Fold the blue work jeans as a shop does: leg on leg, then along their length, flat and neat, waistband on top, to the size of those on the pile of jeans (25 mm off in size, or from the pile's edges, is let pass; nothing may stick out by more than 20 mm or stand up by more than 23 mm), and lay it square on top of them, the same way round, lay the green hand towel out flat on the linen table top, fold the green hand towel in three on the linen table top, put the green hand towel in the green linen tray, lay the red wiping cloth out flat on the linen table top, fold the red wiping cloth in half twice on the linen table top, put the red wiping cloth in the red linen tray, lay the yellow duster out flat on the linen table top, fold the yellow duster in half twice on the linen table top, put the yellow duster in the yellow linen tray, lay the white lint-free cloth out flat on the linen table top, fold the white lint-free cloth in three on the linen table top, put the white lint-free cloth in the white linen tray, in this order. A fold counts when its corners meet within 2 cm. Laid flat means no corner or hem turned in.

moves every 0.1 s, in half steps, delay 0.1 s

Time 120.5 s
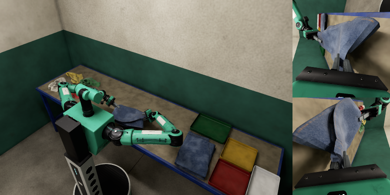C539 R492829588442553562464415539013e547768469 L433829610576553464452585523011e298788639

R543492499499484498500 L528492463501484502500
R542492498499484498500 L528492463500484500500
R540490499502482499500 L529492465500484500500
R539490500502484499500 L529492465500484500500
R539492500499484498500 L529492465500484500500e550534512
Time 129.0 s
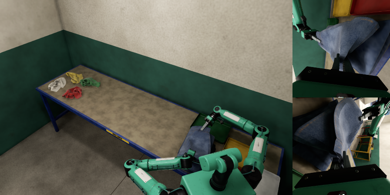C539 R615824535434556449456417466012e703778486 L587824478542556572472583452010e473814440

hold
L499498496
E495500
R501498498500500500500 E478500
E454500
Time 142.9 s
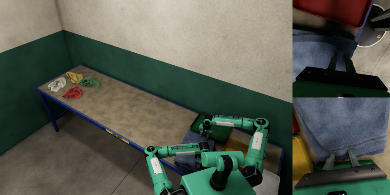C539 R623845534500600500413500549044e698761487 L599846466500600500451500413026e507802460

R498504498 L498506498
R500504498 L498508498
R500504498 L500508498
R498504498 L500508498
R498504496 L500506498
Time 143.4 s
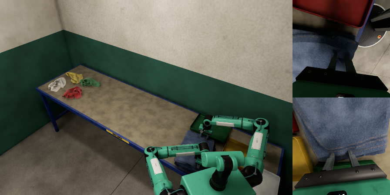C539 R623846534500600500413500549044e698761487 L599848466500600500451500413026e507803459

R498504496 L498506498
R500506498 L498506498
hold
R498504498 L498504498
R498504496
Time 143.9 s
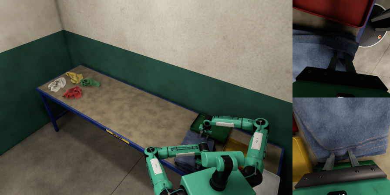C539 R623847534500600500413500549044e698762487 L599849466500600500451500413026e507804459

R500506498 L500504498
R502506500 L502504496
R502506504 L504506492
R504506506 L506506490
R506506506 L508504490
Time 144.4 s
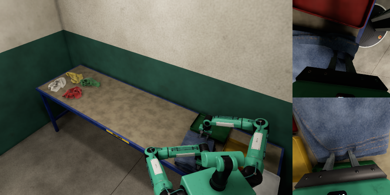C539 R623847534500600500413500549044e698762487 L599850465500600500451500413026e507804459

R506504506 L508504488498500500497
R506506508 L508506488498500500509
R506506508 L508506488
R506504506 L506506488
R504504504 L504506490
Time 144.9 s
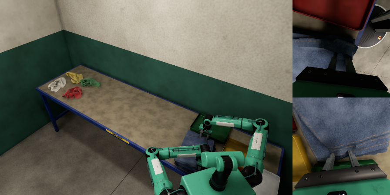C539 R624848536499600499413500549044e698763488 L601850464500600501452500413026e509805459

hold
L502504492
hold
R502498498 L502502492
R500484498502500498500 L502486494496502498500
R502466500 L498468496
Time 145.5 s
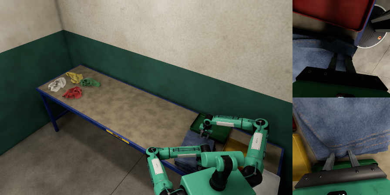C539 R625847537500600500413500549044e698763487 L602850464500600501451500413025e510805460

R510448500502500498497 L490450504
R520436499502500500490 L482440511
R528434499500500500505 L477438517e480452507
R532438503500500498510 L473440521e474430509
R532440505e517480482 L471440525e474436505
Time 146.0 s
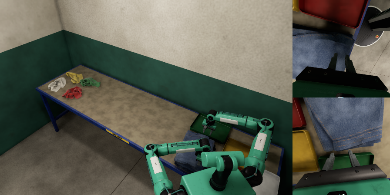C539 R630833537500600501413500549045e703759484 L598836467501600499451500413025e507798461

R530444503e517482482 L473446523e478454501
R526452501e512486486 L479456517e482454499
R518466499 L486468512500502500500e484450500
R508482500500500500500 L492482504e492468500
R500494498
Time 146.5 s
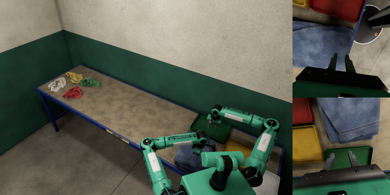C539 R637821538501600501413500549044e708754479 L593824472500600499450499413025e501782462

hold
hold
R498502502498492504500 L496498500
R498506508496484510500 L490498502500502500500
R498510514494476514500 L484498504500504500500
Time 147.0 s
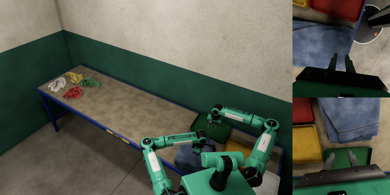C539 R637822539498600499411499546044e708755479 L592824472500600499450499414025e501781462

R497510518492472516500 L482498505500506500500
R498512516491470518500 L480496505500506500500
R498512516493470518500 L480496505500506500500
R498512516493470518500 L482496505500506500500
R496512516492470516500e479516519 L482496505500504500500
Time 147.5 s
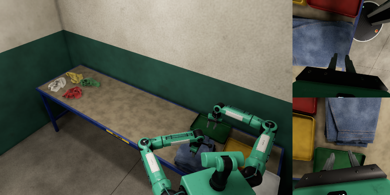C539 R637825544484598490403487521044e708760481 L587824474500600499445499416025e497781460

R496512516492470516500e477516519 L480496505500504500500
R496512514491470518500e477520519 L480496503500506500500
R498514512491470518500 L482496503500506500500
R498512512491470518500 L482494505500506500500
R496514510493472520500 L482496505500506500500
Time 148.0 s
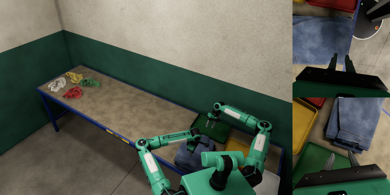C539 R636829549474593475404471495044e703765485 L583823476500600498441499419025e492780459

R492514510495474522500 L480496505500506500500
R492516510495476524500 L480496503500504500500
R488516508495476526500 L482496503502504500500
R488518506497478526500 L482496505502506500500
R488518504497478528500 L482494505500506500500
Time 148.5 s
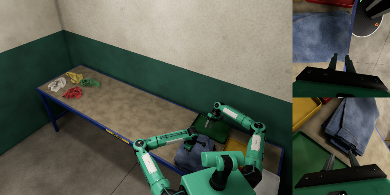C539 R634834552461584463417450475044e697773489 L578822478500600499437499422025e489780457

R486518504495478528500 L480494505500506500500
R486518504495478528500 L480496505500506500500
R486518502495478528500 L480496505500506500500
R488518502495478528500 L482496505500504500500
R488518504495478526500 L482496505500504500500
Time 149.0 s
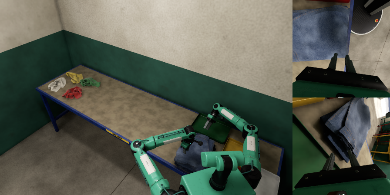C539 R631840554450570450439430463044e689783493 L573821481500600499433499426025e485780455

R488518504497478526500 L482496505500506500500
R490514500497482522500 L484496504
R492508498498488516500 L490496502500504500500
R496502496
R498498494500498502500 L498498498
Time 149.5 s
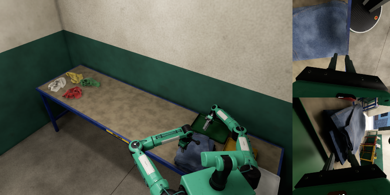C539 R628844555445558439461418457044e673792498 L569821482500600498430499429025e482779454

R500498494
hold
R498498496500500498504
R494498494500504500500
R488498490498508502500
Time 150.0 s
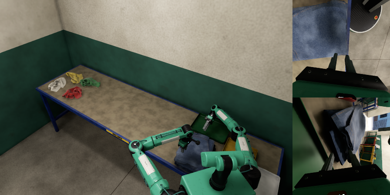C539 R628844555446558439461418457048e672792498 L569821482500600498430499429025e482779454

R486500484496512504500e524502495
R481498481496512506500
R480498483496514508500
R478500483494516508505
R478500485494516506500
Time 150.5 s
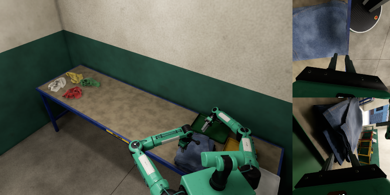C539 R624845552436552444461415465048e681793495 L569821482500600498430499429025e482779454

R480500485496514506500
R480500483496514506500
R480500483496512506500e520524487
R483500481498508504500e514524488
R483498479498504502506e510518492
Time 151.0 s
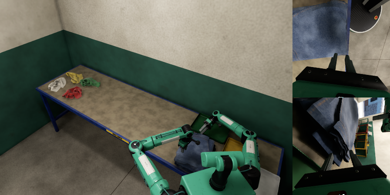C539 R619846548427546450462411474053e689796491 L569821482500600498430499429025e482780454

R485496480
R485500478500498500496
R481500473
R479500471
R483500475
